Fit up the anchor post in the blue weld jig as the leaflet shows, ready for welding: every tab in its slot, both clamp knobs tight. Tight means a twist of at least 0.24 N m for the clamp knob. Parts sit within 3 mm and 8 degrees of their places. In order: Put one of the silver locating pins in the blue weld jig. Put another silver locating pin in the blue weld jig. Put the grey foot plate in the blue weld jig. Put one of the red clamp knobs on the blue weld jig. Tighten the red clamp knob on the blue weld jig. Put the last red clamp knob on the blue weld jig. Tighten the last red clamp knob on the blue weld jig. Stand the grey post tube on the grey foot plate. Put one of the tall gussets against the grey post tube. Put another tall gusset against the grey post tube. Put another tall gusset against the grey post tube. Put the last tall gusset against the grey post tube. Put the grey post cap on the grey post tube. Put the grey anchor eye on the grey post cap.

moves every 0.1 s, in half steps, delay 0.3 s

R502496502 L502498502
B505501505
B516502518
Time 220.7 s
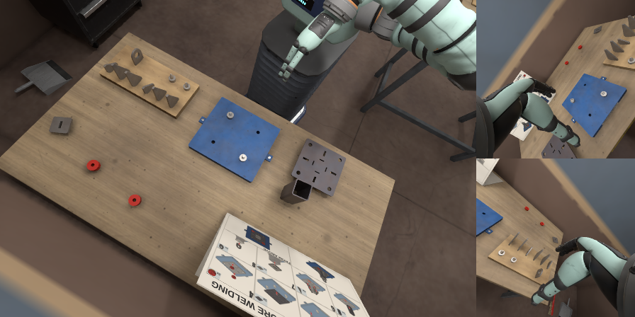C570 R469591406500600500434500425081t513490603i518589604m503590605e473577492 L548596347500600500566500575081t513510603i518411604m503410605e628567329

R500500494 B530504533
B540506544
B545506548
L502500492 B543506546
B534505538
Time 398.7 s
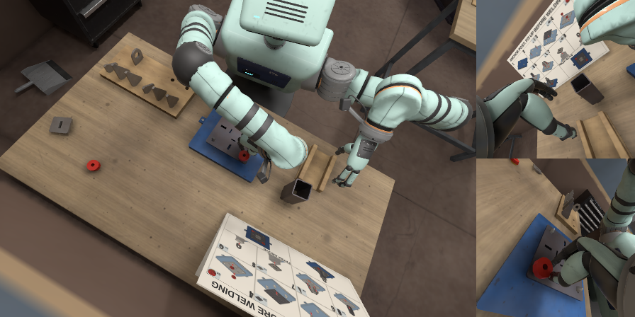C570 R527655313501600501430500571000t504530603i514548604m505537553e490595341 L583624293500600500521500598068t513501604i517421605m503420605e656607328

Rt509484501
Rt511487501m500500504
Rt511491500
hold
Rt503499500
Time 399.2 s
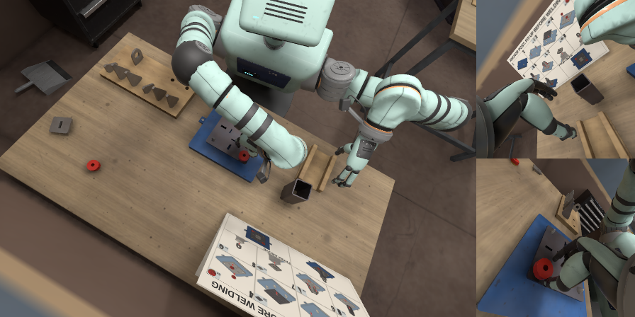C570 R526655312501600500430500571027t511512604i513565605m506536561e489595341 L583624293500600500521500598068t513501604i517421605m503420605e656607328

Rt497504500
Rt496505500
Rt496505500
Rt497505500
Rt497505500
Rt499503500
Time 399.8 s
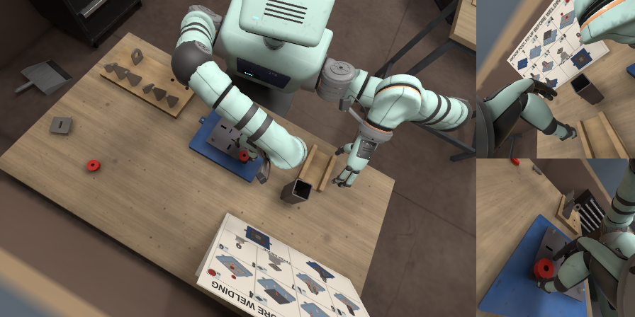C570 R526655312501600500430500571029t515510604i513565605m506536562e489595341 L583624293500600500521500598068t513501604i517421605m503420605e656607328

Rt499501500i500502500m500500501
Rt500496501i501508501m499501512
Rt500487501i503514501m498510529
Rt500482499i505520499m498535539
Rt500483498m499547530
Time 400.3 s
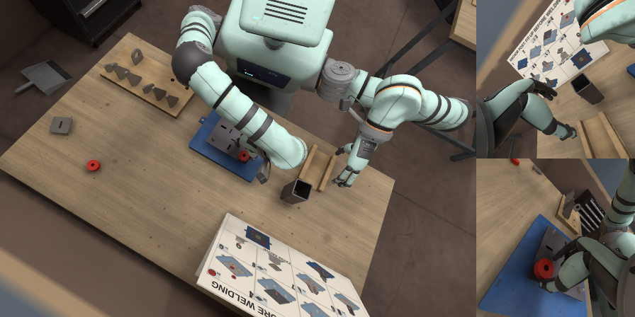C570 R526655312501600500430500571030t512510605i513568606m505536565e489595341 L583624293500600500521500598068t513501604i517421605m503420605e656607328

Ri503509498m500541515
Ri501503499m500524502
Rm500511499
hold
Rt500502501m500499500
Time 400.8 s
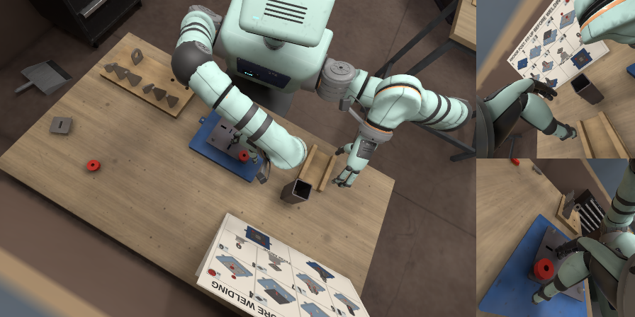C570 R526655312501600500430500571081t512490603i518588604m503585606e489595341 L583624293500600500521500598068t513501604i517421605m503420605e656607328

R500496502500496500500t500510501i500495501m500493500
R500496500500492500500t500512501i500489501m500487500
R498496500500484500500t500511501i500487501m500488500
R498496498500474500500t500509499i500489500m500489500
R500496496498470500500t500506499i500497500m500495500
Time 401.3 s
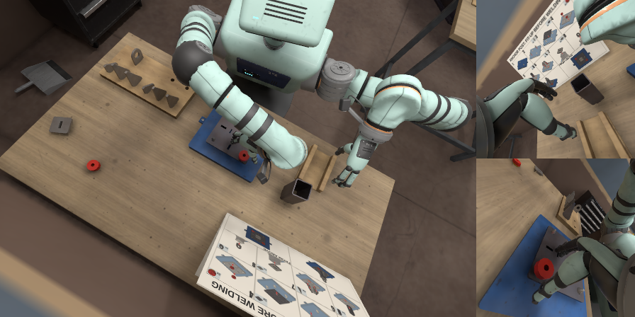C570 R526655312501600501427500569074t512496605i518583606m503582605e490594342 L583624293500600500521500598068t513501604i517421605m503420605e656607328

R500498496498466500500t500501499i500497499m500496500
R498498496500464500500t501500500i500501500m500499500
R498496496500464500500t500505500i500496500m500498500
R498496496498464500500t500503500i500497500
R498496498498464500500t500505500i500496500m500498500
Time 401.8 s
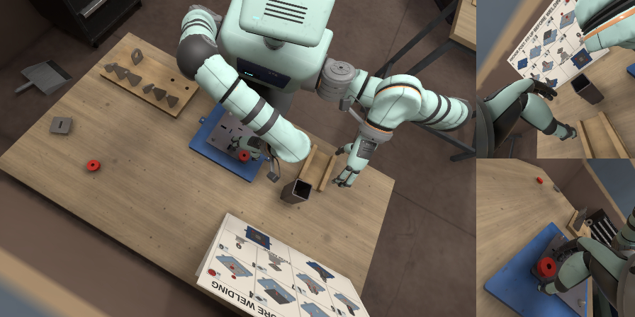C570 R526655310501600501411500545055t513505604i518573605m503572605e493591344 L583624293500600500521500598068t513501604i517421605m503420605e656607328

R500498498498464500500t500512499i500492499m500495499
R500498500500466500500t500499500i500501500m500500501
R498496502500466500500i500502500m500501500
R500496502500464500500
R500498502500464500500t500497500m500501500
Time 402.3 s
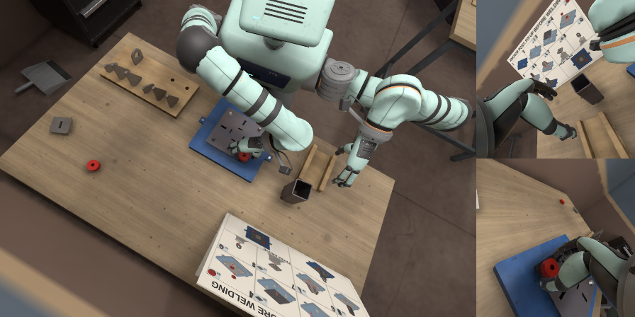C570 R526655309500600500401500511041t513514604i518567605m503568605e492588346 L583624293500600500521500598068t513501604i517421605m503420605e656607328

R500498502498464500500
R500498502498466500500
R498496502500466500500e480500500
R498496502500464500500
R498498504500464500500
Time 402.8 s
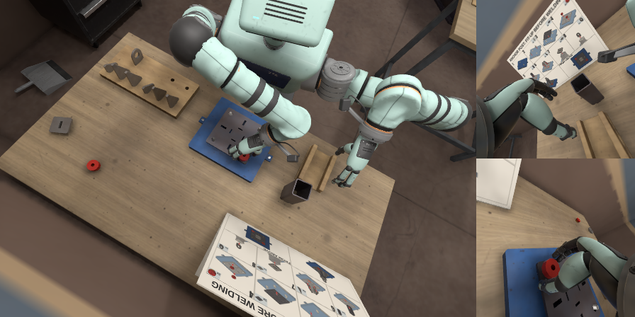C570 R527655309500600500403500477050t513508605i518570605m503571605e488585347 L583624293500600500521500598068t513501604i517421605m503420605e656607328

R498498504500466500500
R500496504500464498500
R500496504500464498500
R498496502500464500500
R498496502500464500500
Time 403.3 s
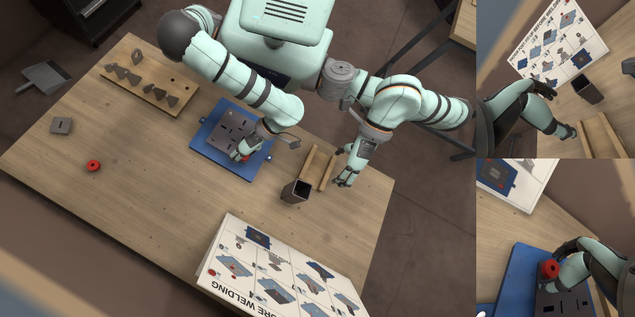C570 R527655309500600500416500445050t513508605i518570605m503571605e482584349 L583624293500600500521500598068t513501604i517421605m503420605e656607328

R500498504500466500500
R500498504500466500500
R498496502500464500500
R498496500500464500500
R498496502500466500500
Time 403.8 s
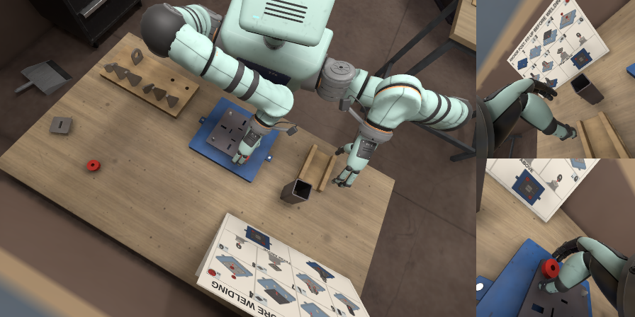C570 R527655309500600500440500420050t513508605i518570605m503571605e475584351 L583624293500600500521500598068t513501604i517421605m503420605e656607328

R500496502500466500500
R500496502500464498500
R500498502500464498500
R498498504500464500500
R498498504500466500500
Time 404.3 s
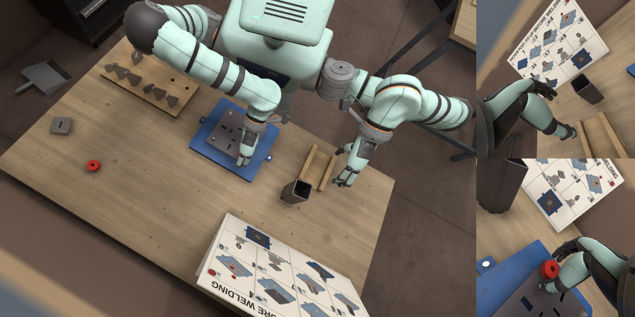C570 R527654309500600500471500404050t513508605i518570605m503571605e466585352 L583624293500600500521500598068t513501604i517421605m503420605e656607328

R498498502500468500500
R498496502500474500500
R500496504500482498500
R500498502500490498500
hold
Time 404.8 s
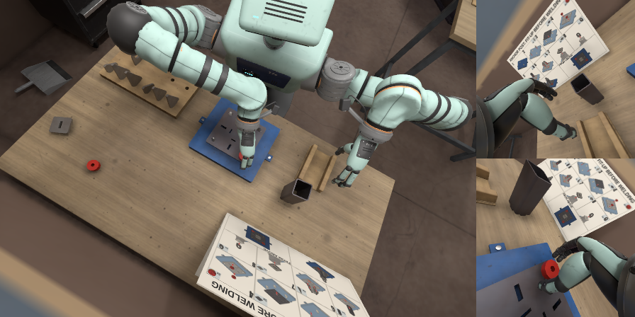C570 R527655309499600500502500400050t513508605i518570605m503571605e458588354 L583624293500600500521500598068t513501604i517421605m503420605e656607328

hold
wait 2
R498496504t500504500i500496500m500496500
R498496506t500509500i500491500m500491500
Rt500512500i500488500m500488500
Rt500511500i500488500m500488500
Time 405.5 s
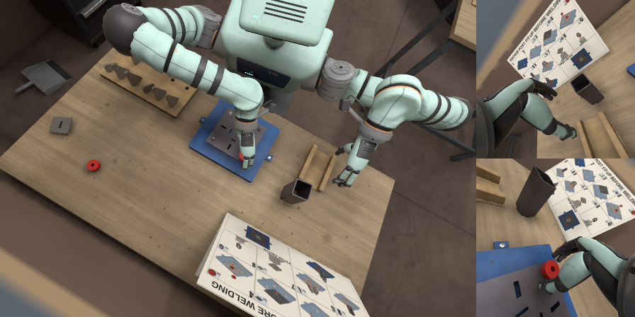C570 R527655309500600500506500400049t513509605i518570605m503570605e456589354 L583624293500600500521500598068t513501604i517421605m503420605e656607328

Rt500510500i500495500m500494500
Rt500504499i500497499m500498499
Rt501518495i499489497m500494497
Rt503530488i499480493m500489495
Rt503532486i499478492m501487495
Rt503533485i499475491m501485495
hold
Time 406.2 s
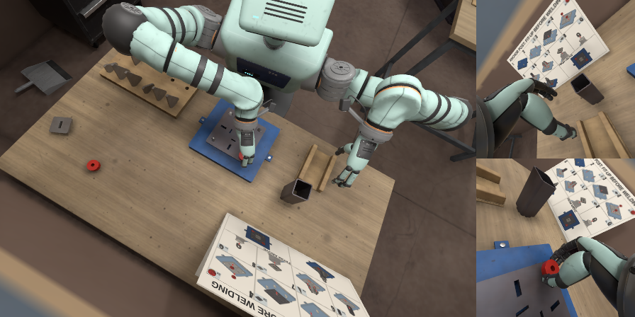C570 R527655309500600500506500400026t513521604i518558605m503559605e456589354 L583624293500600500521500598068t513501604i517421605m503420605e656607328

Ri499476491
hold
R498496502500504500500
R498496502500506500500
R498496502500510500500
R498496502500514500500
R498496502500516500500
R498496502500516500500
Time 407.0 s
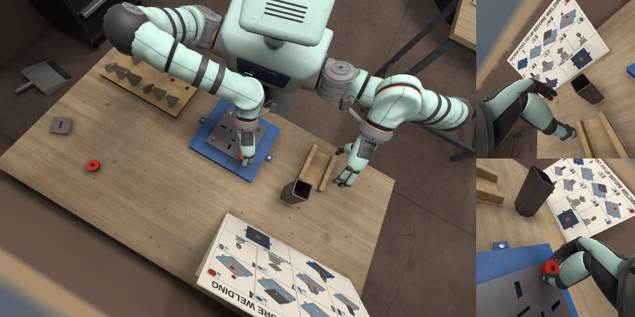C570 R527655309500600500502500400025t512520604i518557605m504559606e457588354 L583624293500600500521500598068t513501604i517421605m503420605e656607328

R496496502500516500500
R496498502500516500500t507534485
R496498502500516500500
R496496504500516500500
R496496504500512500500t510535485i498479492
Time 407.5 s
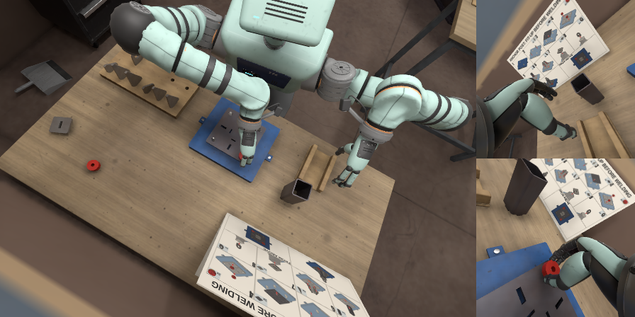C570 R527655309500600500487500401025t509520604i519556605m504559606e461587353 L583624293500600500521500598068t513501604i517421605m503420605e656607328

R496498504500508500500
R496496504500508500500
R496496504500508500500
R496498504500506500500
R496496504500506500500t513535485
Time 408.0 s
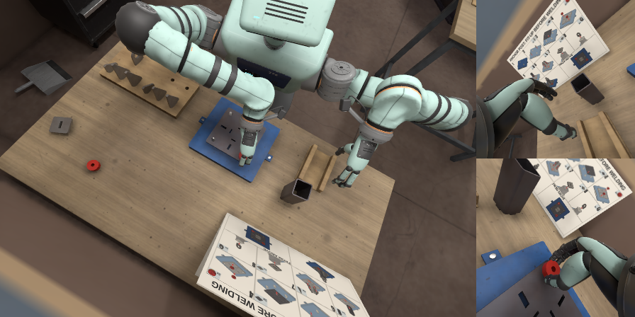C570 R527655309500600500478500403025t508520604i519556605m504559606e464586353 L583624293500600500521500598068t513501604i517421605m503420605e656607328

R496496504502508500500
R496498504502508500500
R498496504500500500500
Rt515535484i498479491m500484494
hold
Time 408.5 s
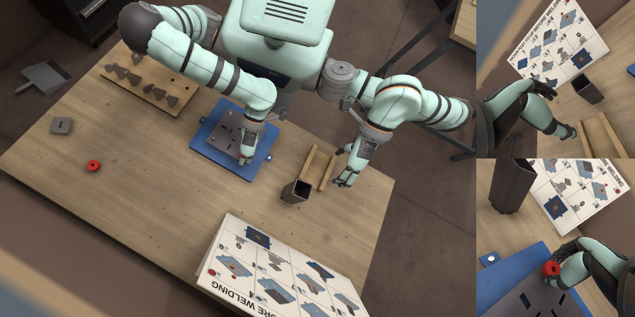C570 R527655309500600500474500404025t508520604i519556605m504560606e465586352 L583624293500600500521500598068t513501604i517421605m503420605e656607328

R498496504500502500500
hold
Rt513529489i498483494m500487495
Rt505512498i499493499m500495499
Rt500499500i500501500m500501500
Rt500499500i500501500m500501500
R498498502t501498500i500501500m500501500
Rt501498500i500502500m500502500
Rt501495500i499505500m500504500
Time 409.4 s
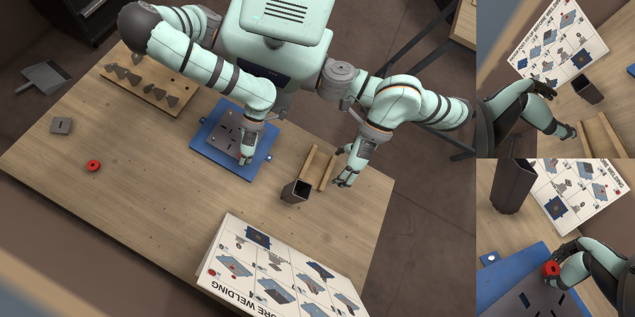C570 R527655309500600500476500403028t508519604i520558606m504561606e465586353 L583624293500600500521500598068t513501604i517421605m503420605e656607328

Rt503490500i499512499m500509499
Rt503491500i498512499m500508499
Rt503494500i499507500m500505499
Rt502498500
hold
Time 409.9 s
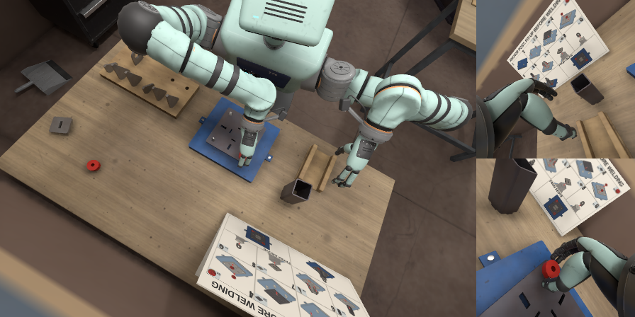C570 R527655309500600500475500403047t510510604i519568605m504569606e465586352 L583624293500600500521500598068t513501604i517421605m503420605e656607328

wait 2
R500486504
R498470504
R496454502
R492444504
R476448504500502500500
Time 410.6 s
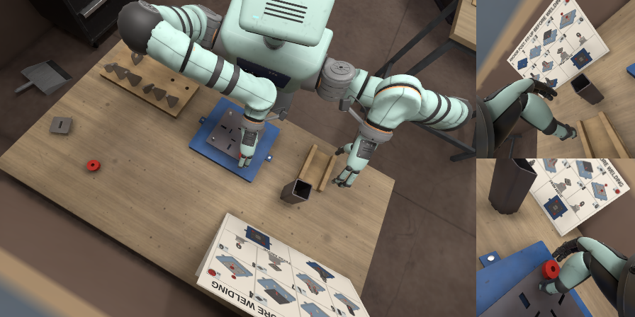C570 R527653309500600500475500403051t512508604i518571605m504571605e465584354 L583624293500600500521500598068t513501604i517421605m503420605e656607328

R458460502500504500500
R440478500500506500500
R426492502500506500500
R422498502500508500500
R424496504500508500500
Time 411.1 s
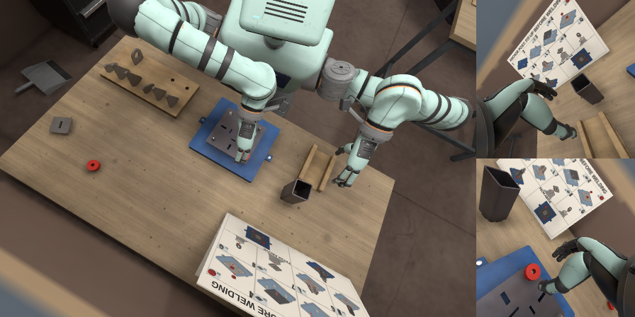C570 R520641309500600500473500404051t512508604i518571605m504571605e457581361 L583624293500600500521500598068t513501604i517421605m503420605e656607328

R424496504500508502500
R422496504500508502500
R422496502500508500500
R422498500500508500500
R422498502500508502500
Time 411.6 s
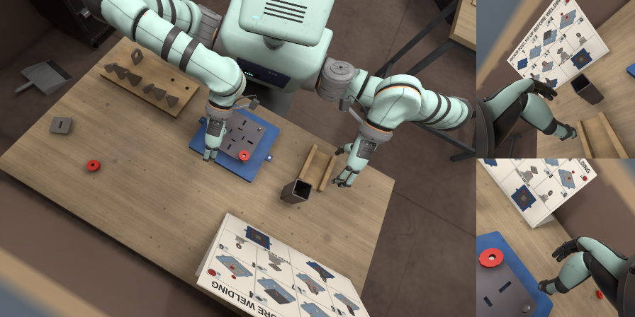C570 R499641309500600500466500406051t512508604i518571605m504571605e442584372 L583624293500600500521500598068t513501604i517421605m503420605e657607328

R422498502500508502500
R422498504500508500500
R422498504500508500500
R422498504500508502500
R424498502500508502500
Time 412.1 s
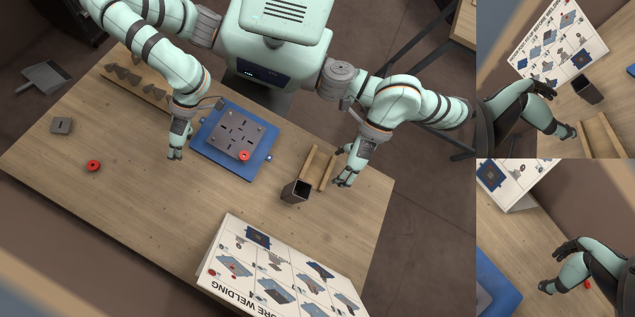C570 R477641309501600500459500409051t512508604i518571605m504571605e431590384 L583624293500600500521500598068t513501604i517421605m503420605e657607328

R424498502500508500500
R424498502500508500500
R424498502500506502500
R422498502500508502500
R422496500500508502500
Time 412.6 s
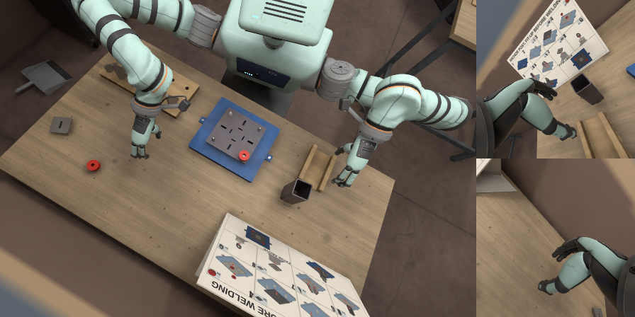C570 R455641309501600500453501412051t512508604i518571605m504571605e424596394 L583624293500600500521500598068t513501604i517421605m503420605e657607328

R424494500500508502500e494508516
R426494502500508500500e496504516
R426496502498508500500
R430504500498508502500
R438512494500508502500
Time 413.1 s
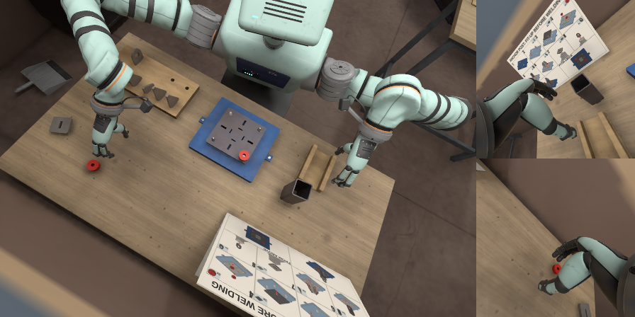C570 R432641309501600501446501416051t512508604i518571605m504571605e421600401 L583624293500600500521500598068t513501604i517421605m503420605e657607328

R452526486
R466540478
R478550474
R486550476
R490540482
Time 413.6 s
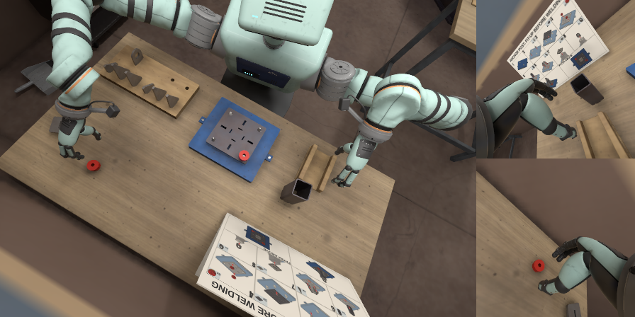C570 R417646307501600500442501419051t512508604i518571605m504571605e420603400 L583624293500600500521500598068t513501604i517421605m503420605e657607328

R492524488
R496510494
hold
hold
hold
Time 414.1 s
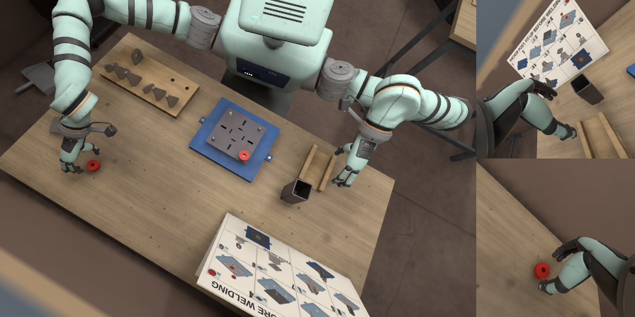C570 R413657301500600500442501419051t512508604i518571605m504571605e420605395 L583624293500600500521500598068t513501604i517421605m503420605e657607328

R502496502
hold
R504496502
hold
R504496502
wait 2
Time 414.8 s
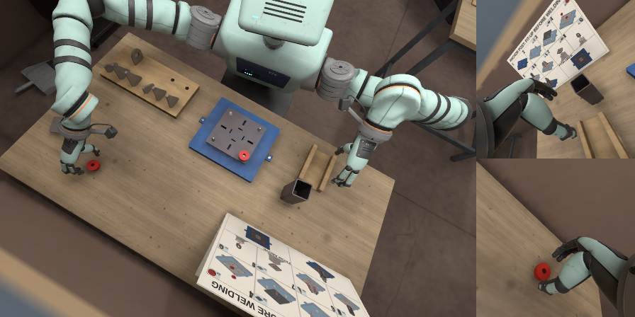C570 R413657301500600500442500419051t512508604i518571605m504571605e420605395 L583624293500600500521500598068t513501604i517421605m503420605e657607328

R500500500t501503500i500497500m500497500
R500504500t501506500m500499500
R500512500t501516498i499490499m500495499
R500518500t500503500i500498500m500499500
R500520500t500497500i500501500m500499500
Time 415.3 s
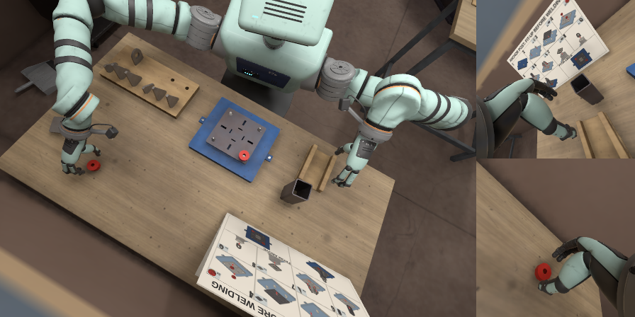C570 R413658300500600500442500419048t512509604i518569605m504570605e420605394 L583624293500600500521500598068t513501604i517421605m503420605e657607328

R500520502
R500514502
R500508502
R500502502
hold
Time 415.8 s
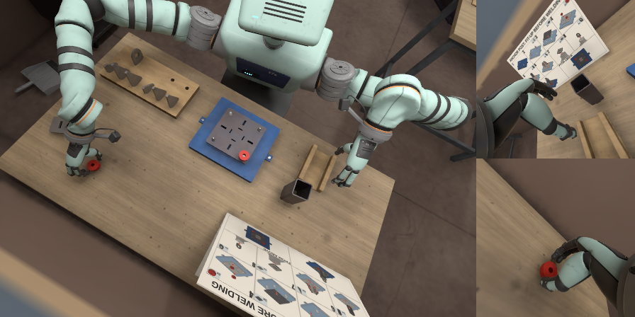C570 R413663300500600500442500419043t513512604i518567605m504568605e419607393 L583624293500600500521500598068t513501604i517421605m503420605e657607328

hold
Rt500503500i500497500m500498500
Rt500508500i500492500m500492500
Rt500511500i500489500m500488500
Rt500503500i500498500m499500500
Rt500508499i500496499m500499500
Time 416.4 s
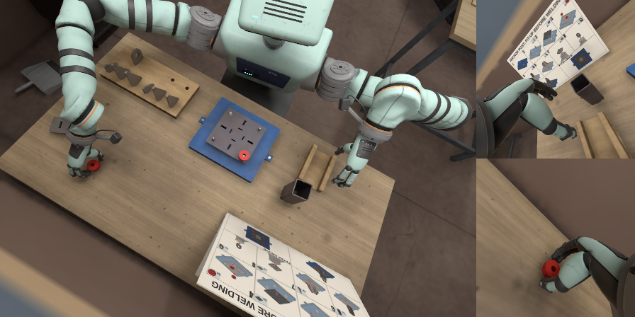C570 R413664300500600500442500419038t513514604i518564605m504565605e419607393 L583624293500600500521500598068t513501604i517421605m503420605e657607328

Rt501515497i499492498m500498499
Ri499491498m500496499
Rt501510498i500493498
Rt501511498i500491498m500495499
hold
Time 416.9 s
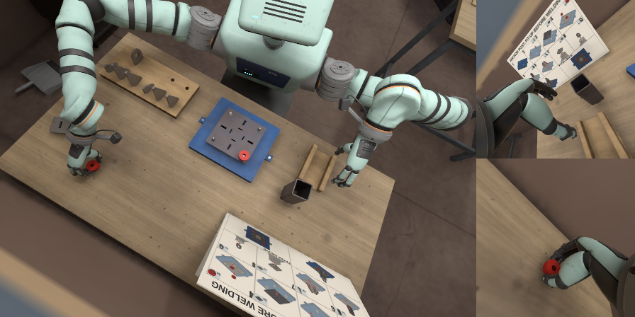C570 R413664300500600500442500419028t513521604i518560605m503562605e419607393 L583624293500600500521500598068t513501604i517421605m503420605e657607328

hold
R502486502
R502472502
R502454502
R504442502
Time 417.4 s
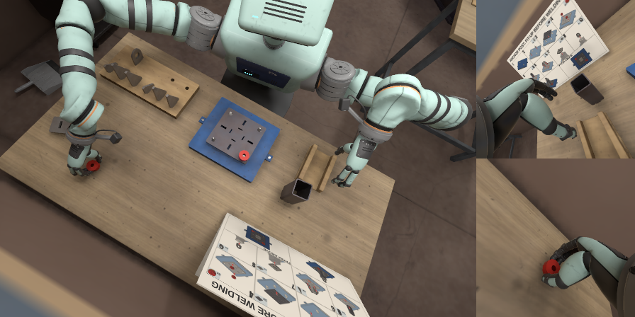C570 R413664300500600500442500419027t513520604i518559605m503561605e419607393 L583624293500600500521500598068t513501604i517421605m503420605e657607328

R516440502500496500500
R530448504500492500500e508482496
R546460510502488500500e508480502
R562470512502482500500
R568476512500480500500t501514496
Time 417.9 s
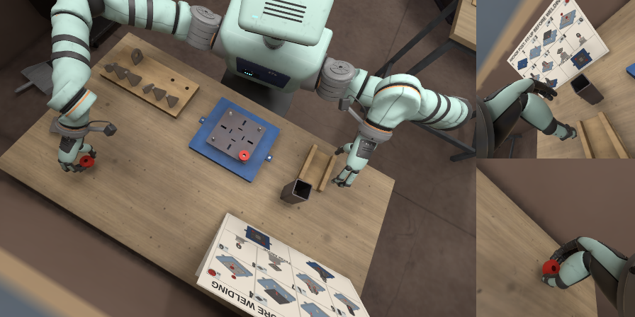C570 R418649300500600500445500416027t513520604i518559605m503561605e420603395 L583624293500600500521500598068t513501604i517421605m503420605e657607328

R570478510500480500500t501515496i499490498m501495499
R572478510500480500500t501517495i499489497
R572480510500478498500t501517495i499488497m500494498
R570480510500478498500
R570480510500480500500
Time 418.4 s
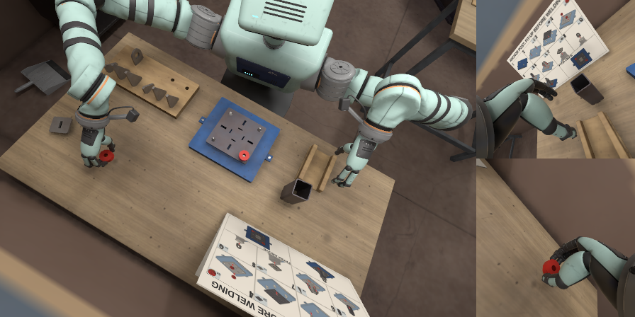C570 R435644303499600500460500408027t513521604i518559605m504561605e422600396 L583624293500600500521500598068t513501604i517421605m503420605e657607328

R570478510500480500500
R570476510502480498500
R572476508502480498500
R572480510500478498500e514482482
R572480512500478500500e516480482
